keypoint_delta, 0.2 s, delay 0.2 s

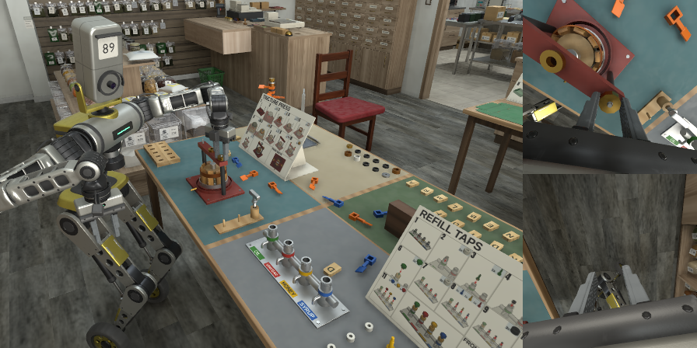R -417 635 818, 0 100 0, -82 0 -58, 38. L -152 632 1300, 0 100 0, 83 0 -56, 31. Base. Camera 817, 0 48 88, 100 0 0

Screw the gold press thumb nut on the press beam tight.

L500500500489500501511501499
